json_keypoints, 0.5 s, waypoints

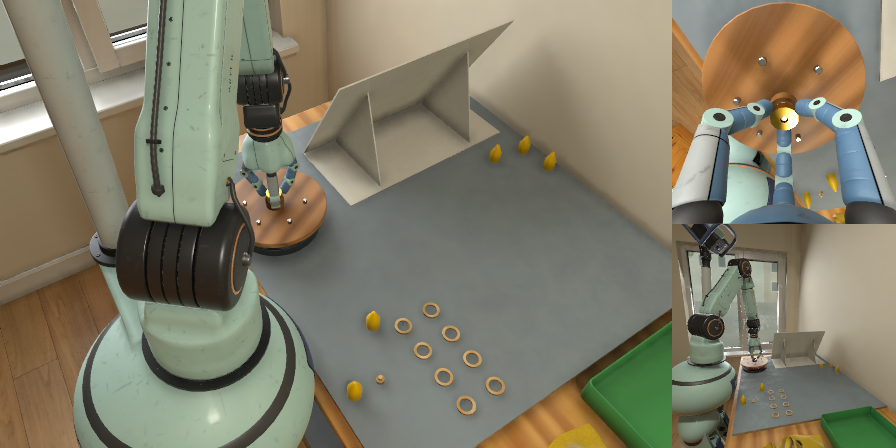R 214 276 96, 0 0 -100, 63 -78 0, 28, tips 0 -22 147, 20 11 147, -19 11 147. Base. Camera -58 -399 844, 34 56 -76, 85 -53 -1
{"arm": {"points": [214.3, 276.3, 215.9, 199.3, 295.1, 95.9, 229.4, 257.7, 95.9], "thumb": [0.0, -21.9, 147.0], "index": [19.6, 11.2, 147.3], "middle": [-18.7, 10.8, 147.1]}, "base": [0.0, 0.0, 0.000]}

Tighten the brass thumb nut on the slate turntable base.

{"arm": {"points": [214.2, 276.2, 215.5, 205.8, 288.1, 95.5, 222.6, 264.4, 95.5], "thumb": [0.0, -2.3, 137.3], "index": [-5.7, -3.1, 132.5], "middle": [5.5, -2.7, 132.7]}}
